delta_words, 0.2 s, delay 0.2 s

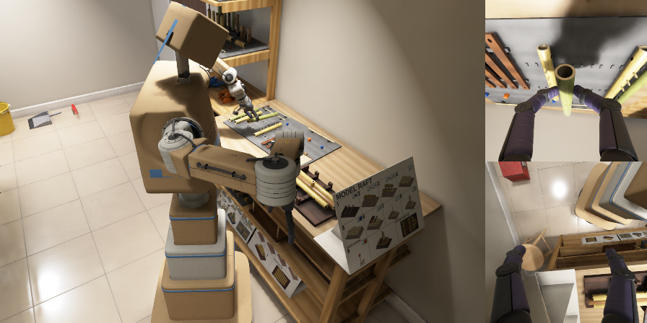R 127 806 733, -4 100 -5, -38 3 92, 126, tips 0 -74 146, 0 74 147. L 72 918 1612, 43 88 22, -62 10 78, 18, tips 0 18 146, 0 -17 146. Base. Camera 1010, 0 60 80, 100 -1 0

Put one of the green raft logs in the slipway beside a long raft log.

R right 0 tipaway 0t500500500i500500500 L up 30 tipaway 0 close 15t500474487i500537479 B500500500
